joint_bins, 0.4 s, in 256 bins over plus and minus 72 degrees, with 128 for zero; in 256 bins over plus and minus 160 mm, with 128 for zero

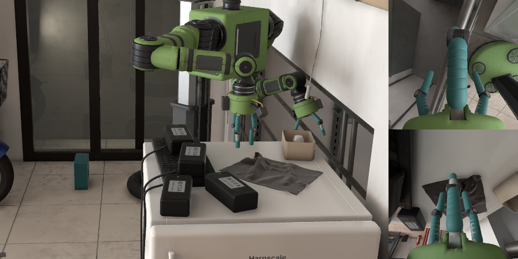R joints 82 85 -86 124 -94 86 27, 363 -358 916, 2 0 -100, -22 98 -1, 45. L joints -31 11 -5 144 1 -84 12, 316 213 777, 48 0 -88, 0 -100 0, 102. Torso joints 712. Camera 1345 -1821 1513, -59 75 -31, 78 63 3

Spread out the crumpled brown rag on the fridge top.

133 127 116 126 124 121 189 112 128 128 128 128 128 128 128 255 127
